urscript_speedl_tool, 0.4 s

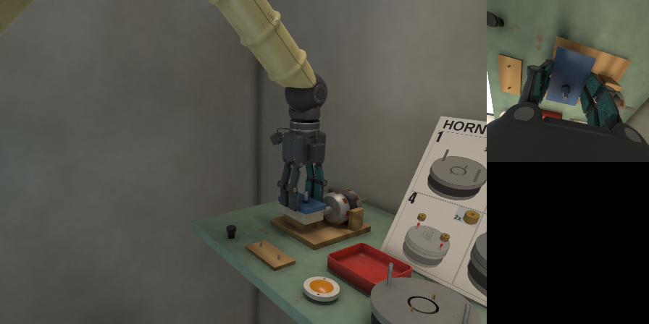R 130 288 780, 1 100 1, 85 -1 53, 58. Camera 367, 0 26 97, 100 0 0

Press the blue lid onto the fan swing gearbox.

speedl(in_tool([-0.001, 0.000, 0.013, 0.00, 0.00, 0.00]), a=5)
rq_move(146)
